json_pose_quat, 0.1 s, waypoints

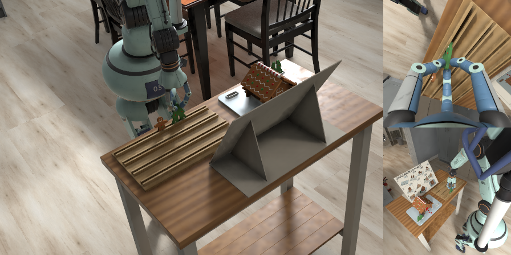R 380 -121 93, 0 0 -100, 100 -2 0, 13, tips 0 -13 147, 13 8 147, -14 8 147. Base. Camera 1593 -790 1080, -68 40 -62, 58 80 -12
{"arm": {"position": [0.380, -0.121, 0.093], "rotation": [0.000, 0.714, 0.701, 0.000], "gripper": 0.013, "thumb": [0.000, -0.013, 0.147], "index": [0.013, 0.008, 0.147], "middle": [-0.014, 0.008, 0.147]}, "base": [0.000, 0.000, 0.000]}

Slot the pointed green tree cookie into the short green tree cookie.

{"arm": {"rotation": [-0.001, 0.714, 0.700, -0.002], "gripper": 0.000, "thumb": [0.000, -0.008, 0.147], "index": [0.012, 0.007, 0.147], "middle": [-0.009, 0.005, 0.147]}}
